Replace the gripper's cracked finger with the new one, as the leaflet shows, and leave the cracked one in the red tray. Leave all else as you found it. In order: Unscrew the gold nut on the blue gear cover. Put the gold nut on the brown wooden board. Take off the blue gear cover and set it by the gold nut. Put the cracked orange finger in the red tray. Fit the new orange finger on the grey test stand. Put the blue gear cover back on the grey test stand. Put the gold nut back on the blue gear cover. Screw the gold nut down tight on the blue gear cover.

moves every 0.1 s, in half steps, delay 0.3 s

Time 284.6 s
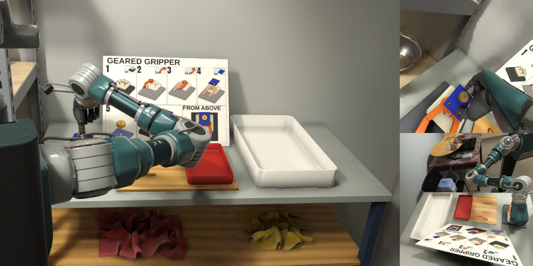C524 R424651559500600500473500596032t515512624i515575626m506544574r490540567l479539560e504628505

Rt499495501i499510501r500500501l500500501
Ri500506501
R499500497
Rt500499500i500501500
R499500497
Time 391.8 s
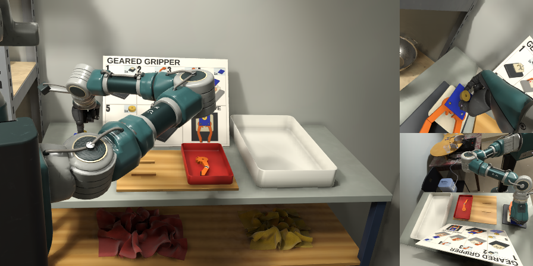C524 R424651558500600499472501596014t515528625i516568626m506545563r490543556l478542551e506594503

R500498500500414500500t500497500i500499500m500499504r500499502l500500502e498510504
R500498500500414500500m500499507r500498506l501498505
R499500497500410500500m500499507r500499504l501497506
R500500496500406500500i499500500m500500506r500497504l500499503
R499500497498398499500m500500502r500498504l500500502
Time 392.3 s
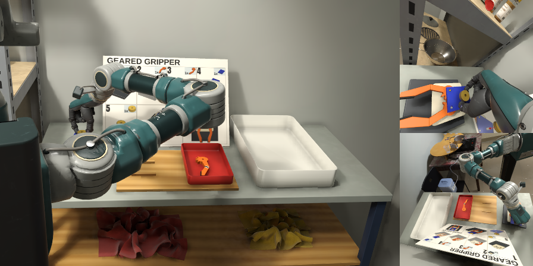C524 R424651559500600500417500555016t515526624i516570626m506544564r490543556l478542551e512599499

R499498497498386499500m500500502l500500502
R497498496500378500500m500500502e400506558
R497498496500374500500r500501501
R497498496501374498500r500501501l501500501
R499498497499374497500r500501501e372496537
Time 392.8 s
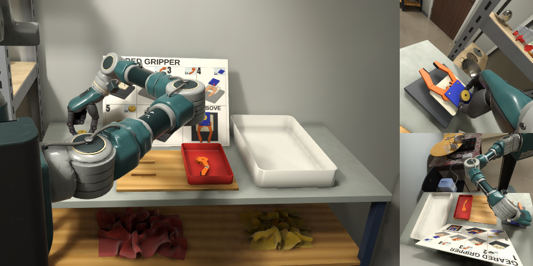C524 R424651559500600499406500465018t515524624i515570626m507543572r490539564l478540558e501602508

R500498496500386496500r500500501
R499496497500406496500l500499501e408474513
R500498496502422496500e426452504
R503494499502432496500e434442497
R504494497501456498500
